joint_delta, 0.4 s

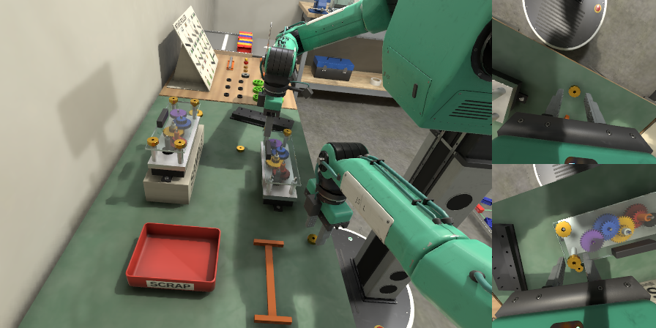R joints 52 36 -76 123 59 -98 86, 419 -106 99, 1 0 -100, 9 100 0, 36. L joints 51 60 -94 136 49 -79 99, 311 232 39, -1 0 -100, -30 95 0, 42. Torso joints 710. Base. Camera 519 657 552, -5 -79 -62, -99 -2 10

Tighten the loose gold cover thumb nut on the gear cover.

R572510423500536550050500 L501500501501501499500500 T499 B500500500
